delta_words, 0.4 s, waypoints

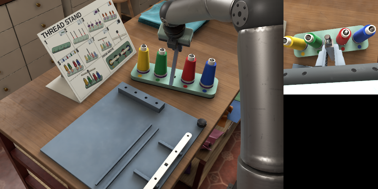R 140 555 854, 20 85 49, 93 0 -38, 14. Base. Camera 762, 1 68 73, 100 -1 0

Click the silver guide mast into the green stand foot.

R right 10 down 1 away 48 tipaway 11 ccw 3 tipright 4 close 14 B500500500
